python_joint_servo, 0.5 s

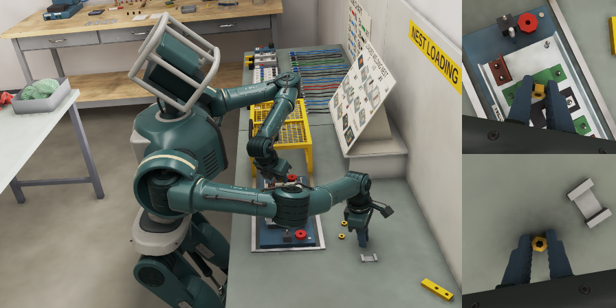R joints 88 13 -109 69 -93 69 -101, 563 -72 13, 13 -5 -99, -36 -93 0, 19. L joints 95 20 -104 131 79 -108 168, 318 126 108, 27 44 -86, 84 -54 -1, 16. Torso joints 378. Base. Camera 381 -1114 986, -15 84 -52, 99 11 -11
right.servo_j([1.535, 0.233, -1.905, 1.197, -1.619, 1.209, -1.771])
right.gripper.move(0.019)
left.servo_j([1.659, 0.342, -1.824, 2.281, 1.387, -1.883, 2.928])
left.gripper.move(0.016)
torso.move(0.378)
base.move(0.000, 0.000, 0.000)

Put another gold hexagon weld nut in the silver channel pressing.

right.servo_j([1.628, 0.297, -1.878, 1.372, -1.599, 1.275, -1.716])
right.gripper.move(0.000)
left.servo_j([1.680, 0.570, -1.792, 2.323, 1.411, -1.642, 2.616])
left.gripper.move(0.000)
torso.move(0.382)
